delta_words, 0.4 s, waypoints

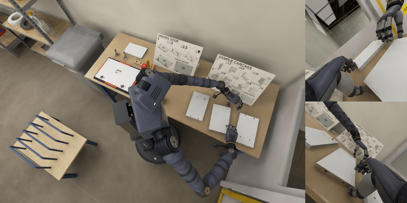R 430 1245 269, 14 89 43, 27 -46 85, 57, tips 15 11 124, 21 83 125, 4 83 125, -13 83 122, -27 86 109. L 523 1245 466, 32 89 -33, -62 45 64, 57, tips 15 -11 124, 21 -82 125, 4 -83 125, -12 -83 122, -27 -85 109. Base. Camera 1282, -10 91 40, 99 11 0

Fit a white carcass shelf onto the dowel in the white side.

R right 3 down 1 away 9 tipaway 0 close 1t500500500i500500500m500500500r500500500l500500500 L left 4 down 2 near 11 tipaway 0 close 1t500501500i500500500m500500500r500500500l500499500 B500500500
